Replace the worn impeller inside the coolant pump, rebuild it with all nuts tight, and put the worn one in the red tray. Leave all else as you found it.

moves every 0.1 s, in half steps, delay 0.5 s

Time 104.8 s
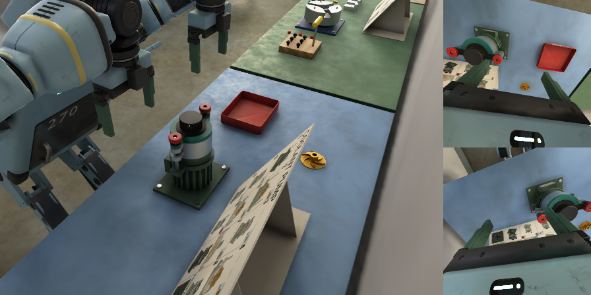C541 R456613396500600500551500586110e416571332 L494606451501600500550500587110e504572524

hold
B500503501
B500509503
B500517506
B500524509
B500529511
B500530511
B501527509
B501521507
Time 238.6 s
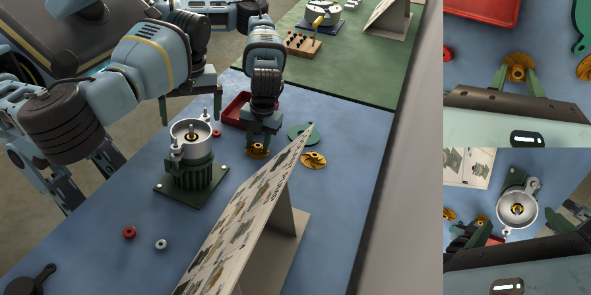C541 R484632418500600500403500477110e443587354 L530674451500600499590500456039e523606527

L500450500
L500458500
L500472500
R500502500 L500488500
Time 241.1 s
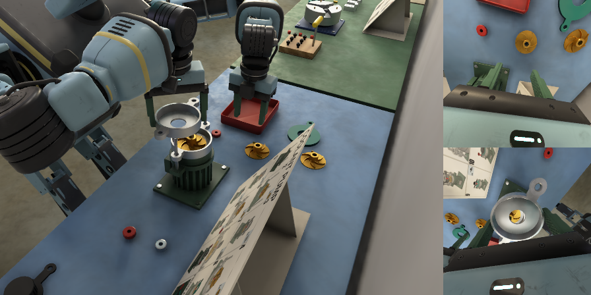C541 R477622405500600500403500477099e434583347 L520641444500600499590500456060e522591522

R451540415 L417490440e476476427
R456554422 L422496444e475482431
R461568429 L439500455
R464578435 L460500471
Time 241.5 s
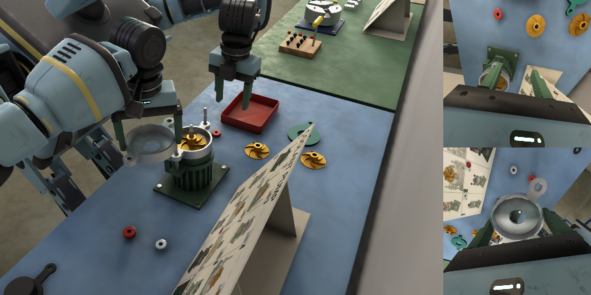C541 R464623383500600500403500477099e411589331 L505624433500600499590500456060e518579509

R467582440 L478500484
R469582442
R467582442
R467582442
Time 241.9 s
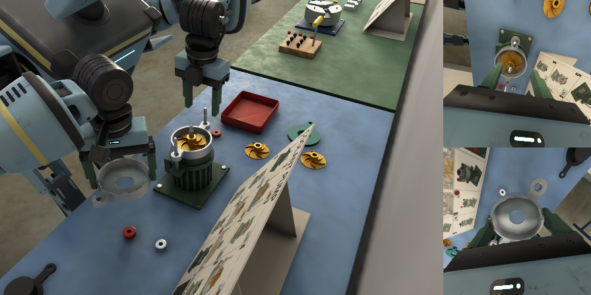C541 R454635366500600500403500477099e391598325 L488623421500600500590500456060e512575494

R470584448e446514505
R478584462
R488574476
R496556489
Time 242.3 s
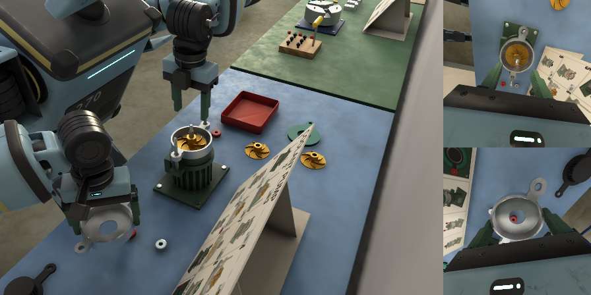C541 R447653353500600500403500477099e376606324 L485623419500600499590500456060e511575492

R498538498
R500524502
R500512502
R500504500
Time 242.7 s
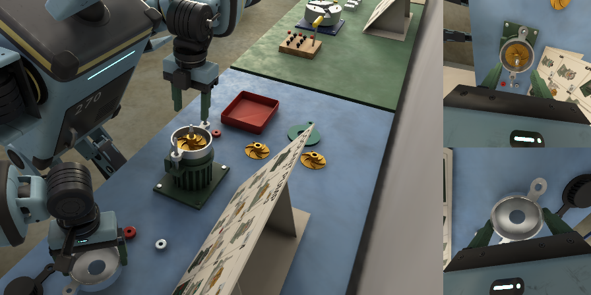C541 R442671344500600500403500477099e368610325 L485623419500600499590500456060e511575492

hold
hold
hold
R500506500500500500511 L500514500502500500480
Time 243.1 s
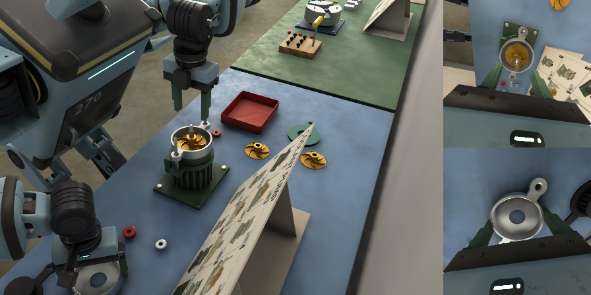C541 R441676344500600500403500477099e368611325 L485623419500600499590500456060e511575492

L500532500
L498550500e507518495
L498560500e509524495
L500562502e509526495
R500498500 L500558502e509526497
R500486500 L500540500
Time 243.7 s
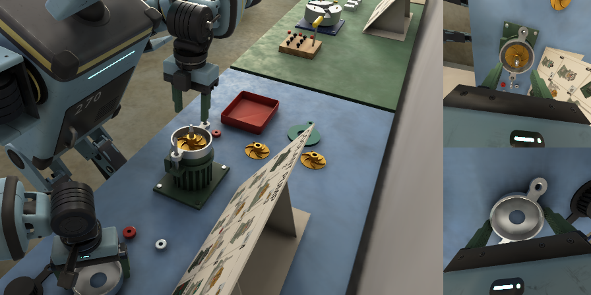C541 R441677344500600500403500477110e368612325 L485626419500600500590500456044e512577491

R500472500 L500524500
R500456500 L500510500
R500450502
R500460500
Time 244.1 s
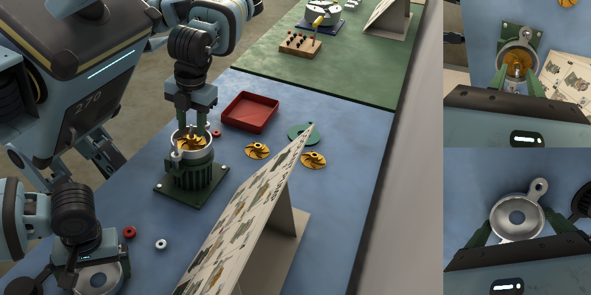C541 R441677344500600500403500477110e368611325 L485637419500600500590500456040e513581491

R500474500
R500488500
hold
hold
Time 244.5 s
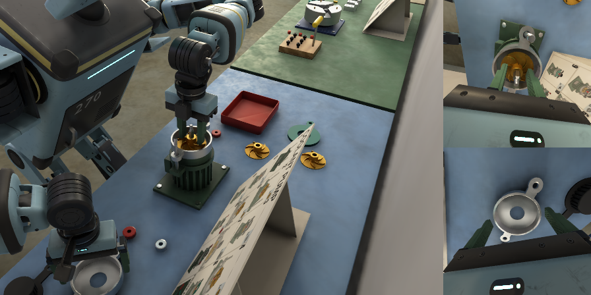C541 R441669344500600500403500477110e367610326 L485642419500600500590500456040e514584491

R500500500
L500500500500500500460
hold
hold
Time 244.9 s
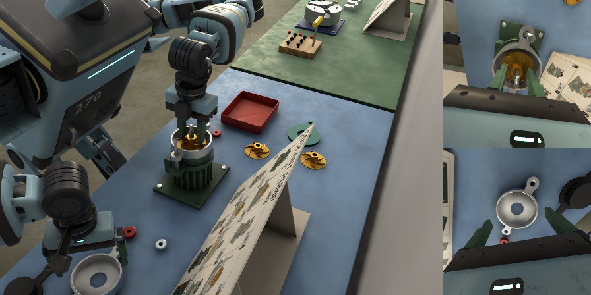C541 R441665344500600500403500477110e367609326 L485642419500600500590500456040e514584491

hold
R502498502 L500498500
R506488511 L500484500
R514474525 L500466500
R525456545 L500446500
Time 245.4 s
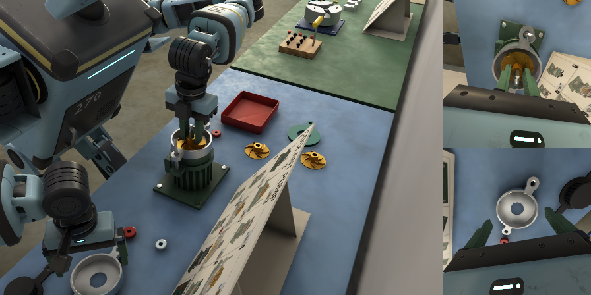C541 R441665344500600500403500477110e367609326 L485642419500600500590500456025e514584491

R533442560 L500432500
R537432569 L502426500e486462502
R541430572 L506428501e485462504
R540428574e584462506 L531446507e496478513
R540428574 L562466514e508496528
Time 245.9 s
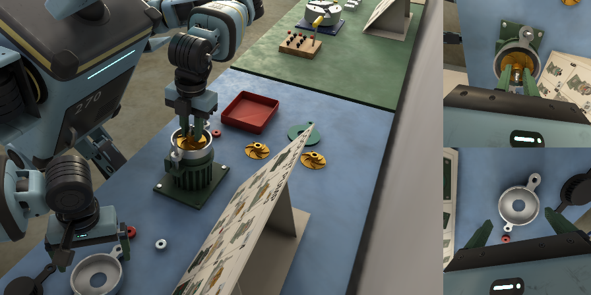C541 R443663347500600500403500477110e369608325 L485639419500600500590500456025e514583491

R542430574 L588488521e514506535
R542432576 L597504524
R545438581 L595522524
R547450585 L589540523
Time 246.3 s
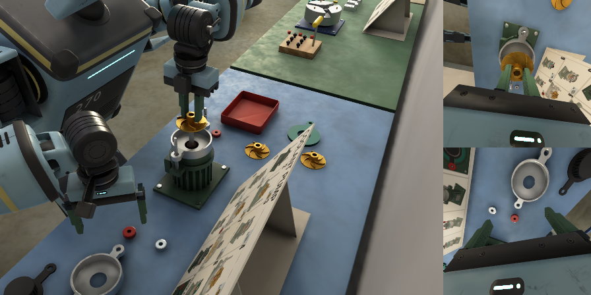C541 R452647362500600500403500477110e389602325 L486622420500600500590500455025e512575493

R550464589 L580558519
R552476592e588464555 L572570518
R553488596 L564578517
R553496596 L560580516e513540518
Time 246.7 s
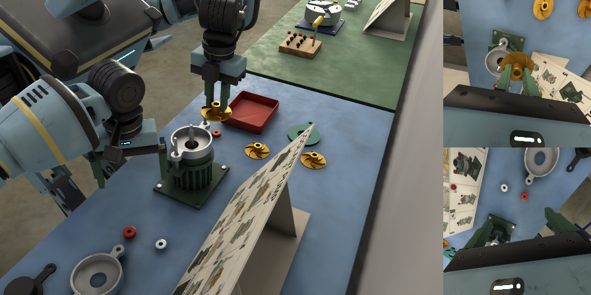C541 R460633376500600500403500477110e403595328 L502620423500600500590501456025e514576499

R550500587 L560582516e511536510
R544500576 L558580516
R531500556 L556580515
R519500534 L557580513
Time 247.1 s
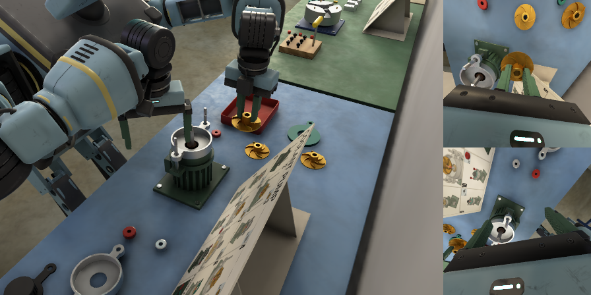C541 R471625395500600500403500477110e423587338 L520632428499600500590501456025e519585504

R508500515 L543580511
L525576506
R500500500 L512560504e501524496
L502542500
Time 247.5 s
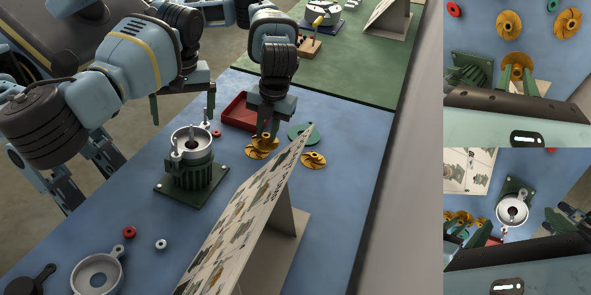C541 R482624414500600500403500477110e440583352 L533649431499600501590501456025e521594507

L498526500
L498518500
L500508500
hold
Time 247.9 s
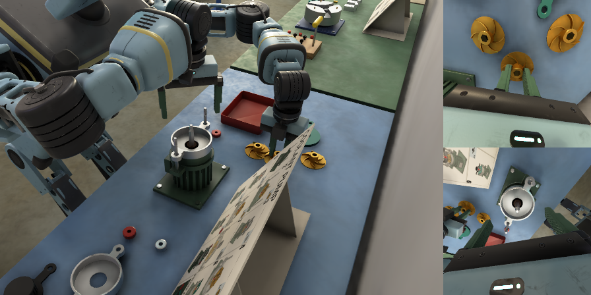C541 R485624419500600500403500477110e443583356 L543667433499600500590501456025e522604507

hold
hold
R500518498 L500508500500498500515
R500536498500502500500
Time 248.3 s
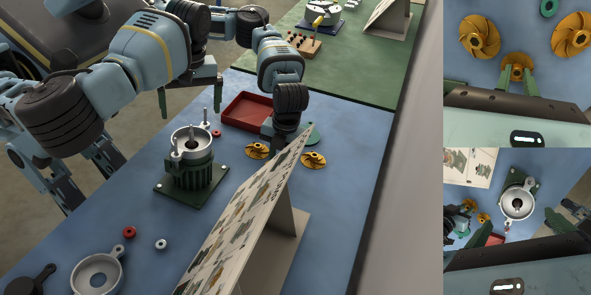C541 R485624418500600500403500477110e443583356 L543673433500600500590500456025e522607506

R502556500 L500506500500500500500
R502566500
R500570500
R500564498 L500500500
R500548500 L500488500
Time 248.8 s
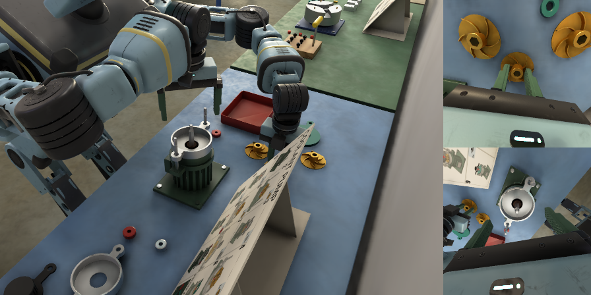C541 R484627418500600500403500477110e443583355 L543674433500600500590500456038e522607506

R500530500 L500474500
R500514500 L500456500
L500450500
L500458500
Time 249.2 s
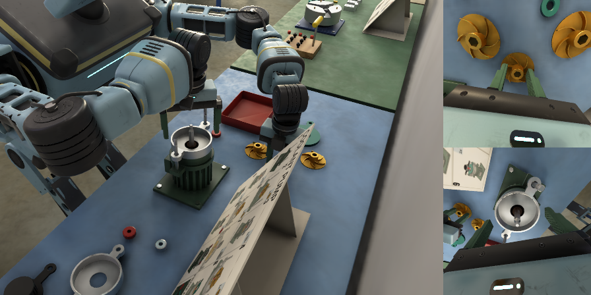C541 R485642418500600500403500477110e444592354 L543674433500600500590500456040e522607506

L500474500
L502488500
hold
hold
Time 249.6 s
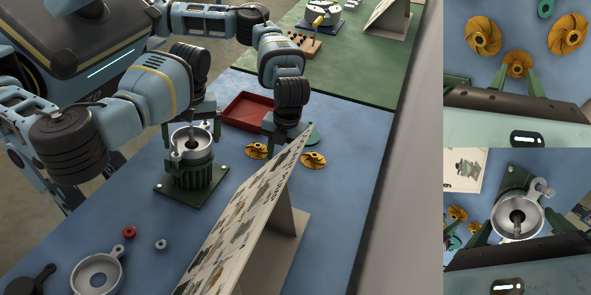C541 R485646418500600500403500478110e444594353 L543667433500600500590500456040e522605507

hold
R500500500500500500460 L500500500500500500520
R500500500500500500460
R500500500500500500460
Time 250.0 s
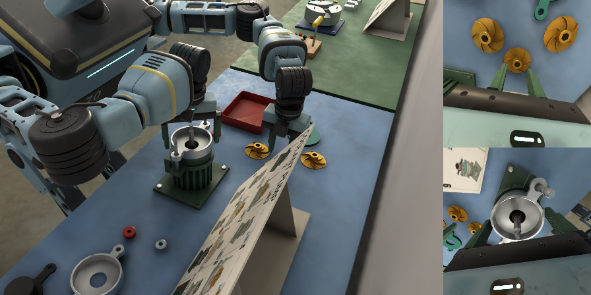C541 R485646418500600500403500477110e444594353 L543662433500600500590500456040e522602507

R500500500500500500490
R500490500500500500490
R500474500500500500490
R500454500
R500436502
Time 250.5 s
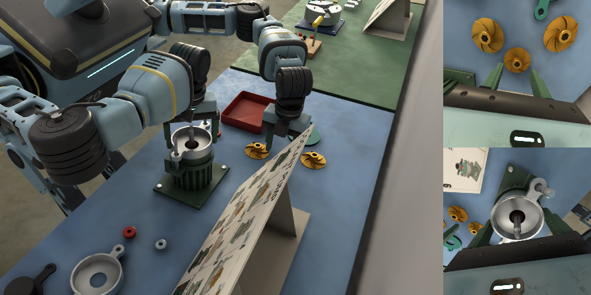C541 R485646418500600500403500477099e444594353 L543662433500600500590500456060e522602507

R500426502 L494492499
R500424502 L488480496
R488434490 L477460494e498474498
R468448472 L465440490e496462499
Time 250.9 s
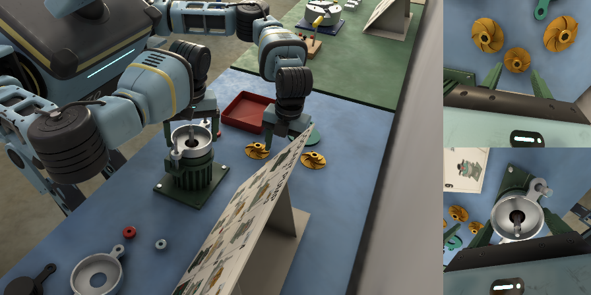C541 R485644418500600500403500478099e444593353 L543662433500600500590500456060e522602507

R445462454e450482457 L457426489e494458497
R429476440e435490442 L452416486e491456494
R422486432e425500437 L448414485e487454494
R420492432e421508440 L445416487
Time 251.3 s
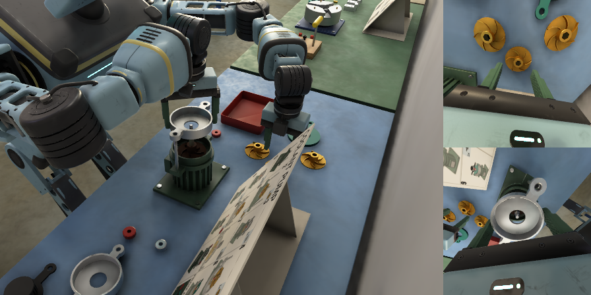C541 R485629418500600500403500478099e443586355 L542660433500600500590500456060e522601507

R420492432e414510443 L441422486
R420490432e409512448 L432430483
R420490432e406514456 L420446479
R420490432e399518459 L413460477
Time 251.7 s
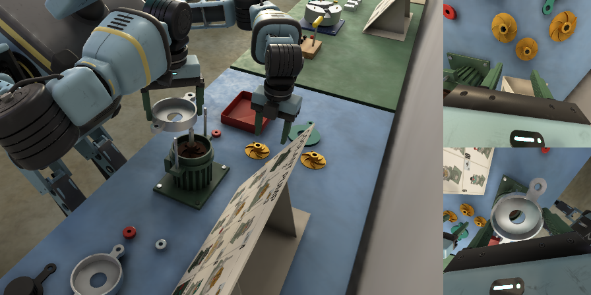C541 R474621410501600500403501478099e433582347 L534645431500600500590500456060e521592507

R424490435e398518467 L407476476
R431492442 L403488476
R447494455 L406496478
R464496470 L418498480
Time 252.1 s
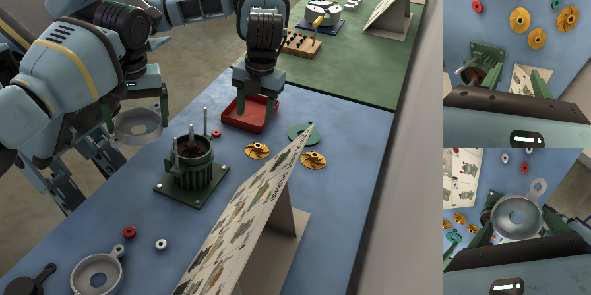C541 R455619394501600500403501478099e409585332 L518627427500600500590500456060e517581503

R483496483 L438500486
R493498495 L459500491
L477502494
hold
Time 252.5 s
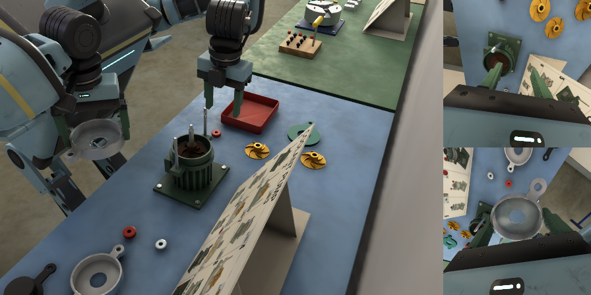C541 R440617382501600500403501478099e393588327 L501623423500600500590500456060e515577498

R502500500
hold
hold
hold
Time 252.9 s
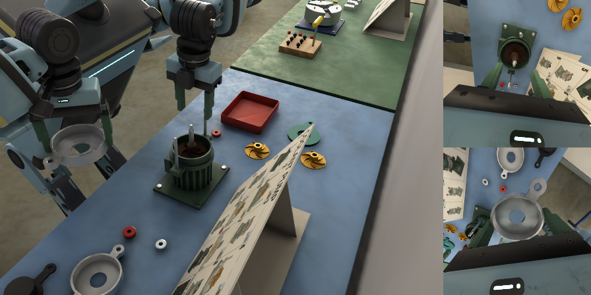C541 R435616378500600500403500478099e386590326 L486623420500600500590500456060e512576491

hold
hold
L500512502500500500480e500500500
L500528502e504506503
L500546500e508520499
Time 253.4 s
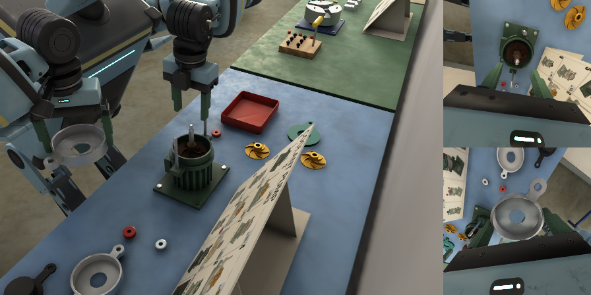C541 R435617378500600500403500478099e387590326 L485623419500600500590500456060e512576491

L500558500e511526498
L500564500e511528498
L498564502e509530495
L498562502e509532495
L500552500e508526499
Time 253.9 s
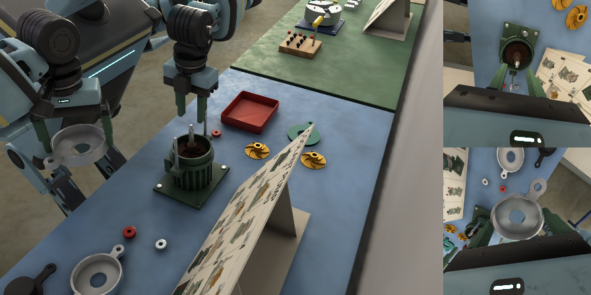C541 R435617378500600500403500478099e387590326 L485628419500600500590500456040e512578491

L500536500e503516494
L500524500
L500510500
hold
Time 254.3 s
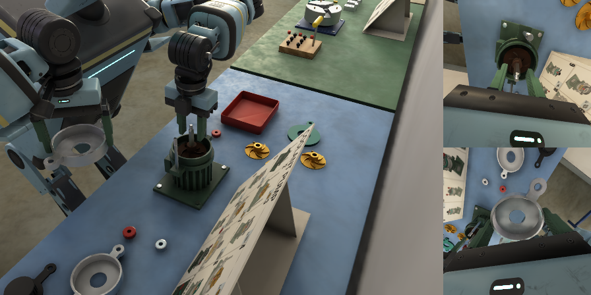C541 R435617378500600500403500478099e387590326 L485641419500600500590500456040e514582491

hold
L500500500500500500460
hold
hold
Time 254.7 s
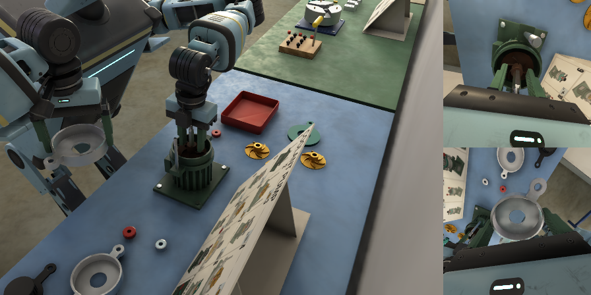C541 R435617378500600500403500478099e387590326 L486648419500600500590500456040e515587490

hold
L500498500
L500482500
L500462500
L500440500
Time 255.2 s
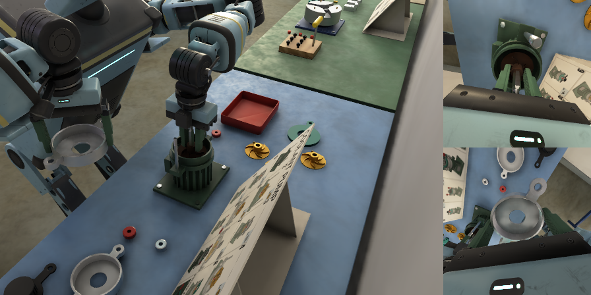C541 R435617378500600500403500478099e386590326 L486648419500600500590500456025e515587490

L500426500
L502420498e487458506
L502422500e485458506
L507426509e490466512
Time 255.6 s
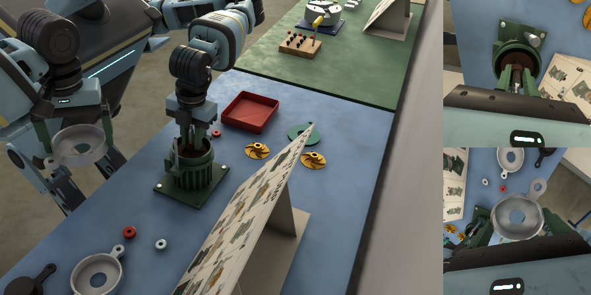C541 R436617378500600500403500478099e386590326 L485644419500600500590500456025e515585490

L514434525e497472528
L532460554e513486559
L547486583e524502587
L555500596e526514600
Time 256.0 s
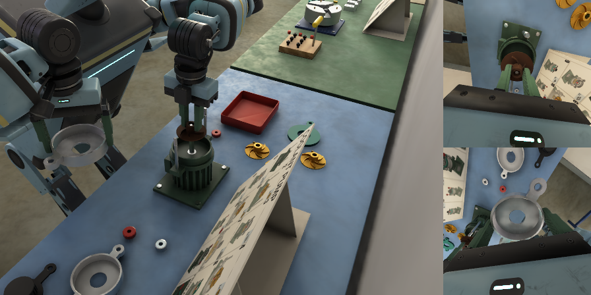C541 R435617378500600500403500478099e386590326 L485630419500600500590500456025e513580491

L557504597e520518599
L555510594e514522600
L554520592e508526599
L550534589e504534596
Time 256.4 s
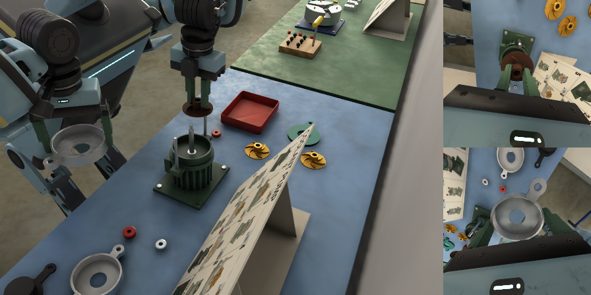C541 R435617378500600500403500478099e387590326 L490619428500600500590500456025e513574498

L548544587e499538589
L545554583e496546586
L544562578e491548580
L542566576e485546579
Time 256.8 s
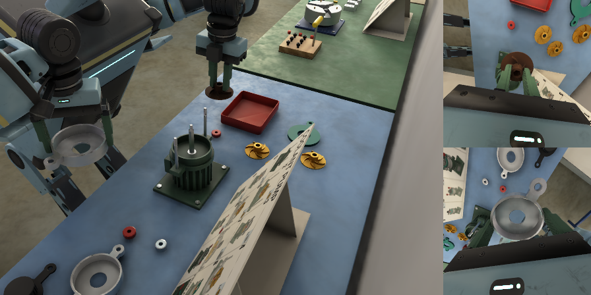C541 R435617378500600500403500478099e387590326 L502621448500600500590500456025e518578520

L542566574e479542576
L542566574e475544575
L542566574e472542568
L540570574e469536562
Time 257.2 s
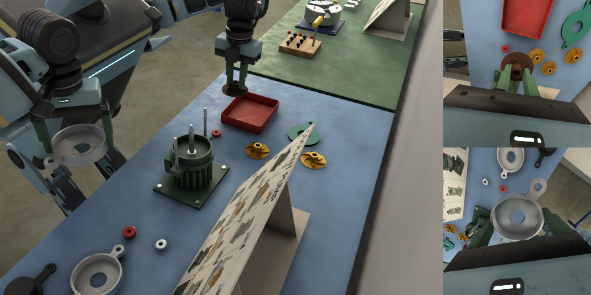C541 R435617378500600500403500478099e386590326 L513631466500600500590500456025e518586540

L538574567e469530554
L523578544
L511578520
L503566507
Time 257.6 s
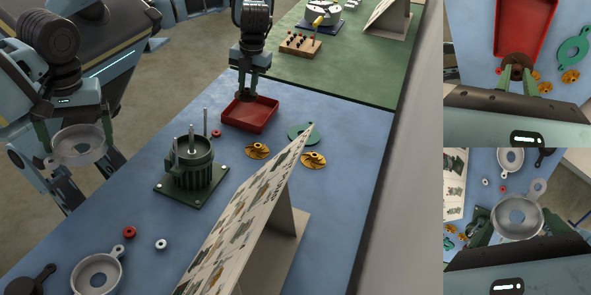C541 R435616378500600500403500478099e387590326 L522646482500600500590500456025e514596557

L500548500
L498530500
L498518500
L500508500
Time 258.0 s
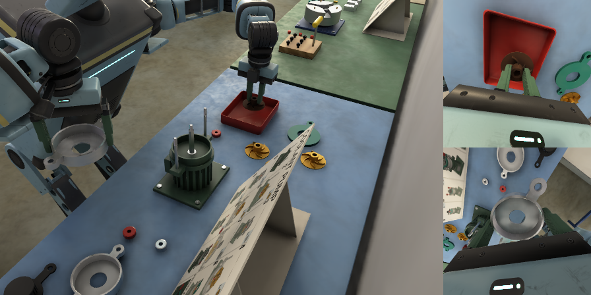C541 R435617378500600500403500478099e387590326 L529665494500600500590501456025e508605568

hold
hold
L500506500500500500515
hold
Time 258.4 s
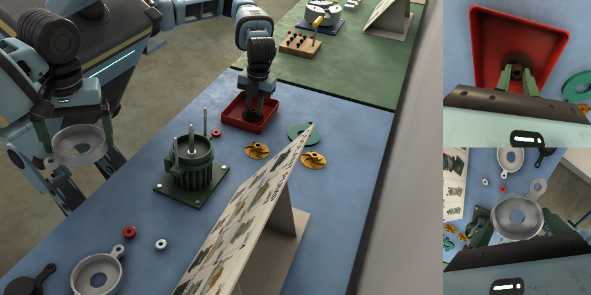C541 R435617378500600500403500478099e387590326 L529672495500600500590500456025e508608568

hold
L500500500
L500492500
L500476500
L505454495
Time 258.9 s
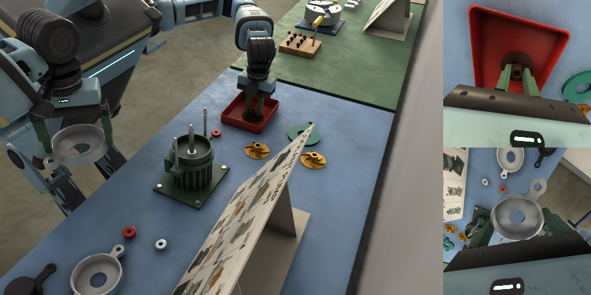C541 R435617378500600500403500478099e387590326 L529673495500600501590500456032e508608568

L510436488
L528444468e519474471
L548472443e536476439
L561494425
